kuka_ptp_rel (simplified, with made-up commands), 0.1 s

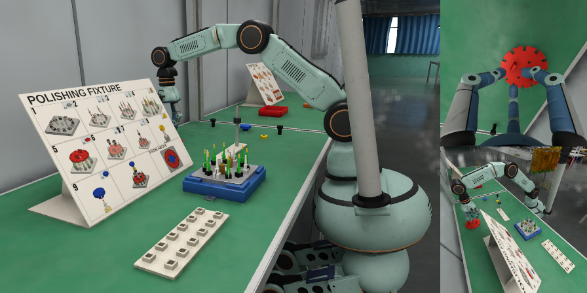R joints 0 32 62 1 77 18, 586 3 74, -6 2 -100, 95 -31 -6, 32, tips 0 -24 146, 21 12 147, -21 12 147. Torso joints 102. Base. Camera -66 1028 347, 38 -88 -29, -92 -40 0

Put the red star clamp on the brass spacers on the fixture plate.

PTP_REL {A1 0.01, A2 0.42, A3 0.59, A4 0.01, A5 -1.00, A6 -0.03}
GRIP(31.6)
